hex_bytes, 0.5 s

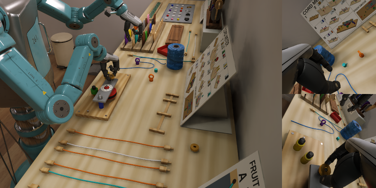R -139 555 901, 0 100 0, 70 0 72, 13, tips 11 26 124, 17 65 126, 6 44 69. L -38 469 1101, 0 100 0, -99 0 12, 17, tips 15 -25 124, 15 -69 126, 7 -44 74. Base. Camera 643, -1 59 81, 100 1 0

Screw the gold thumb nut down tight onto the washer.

800800800800800800CCF7AA7558128288AD81B800800800800800800800800800D45800800800800800800800800800800800800
